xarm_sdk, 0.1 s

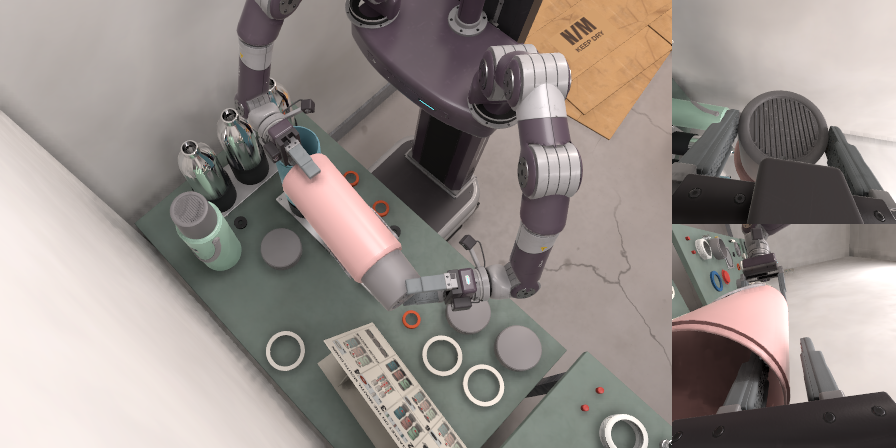R 470 35 536, 13 99 -1, 0 1 100, 35. L 499 339 482, 79 -62 0, 0 0 100, 93. Base. Camera 755 446 1574, -22 -27 -94, -71 70 -4
right.set_servo_cartesian([470.4, 34.8, 535.9, 90.6, -0.1, 172.3])
right.set_gripper_position(321)
left.set_servo_cartesian([499.3, 338.8, 482.3, 89.9, 0.0, 52.0])
left.set_gripper_position(841)
base.move(0.0, 0.0, 0.0)

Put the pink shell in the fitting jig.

right.set_servo_cartesian([470.6, 35.7, 536.0, 90.4, 0.3, 172.3])
right.set_gripper_position(4)
left.set_servo_cartesian([499.1, 338.9, 483.0, 89.4, 0.5, 52.0])
left.set_gripper_position(483)
base.move(0.0, -0.1, 0.0)
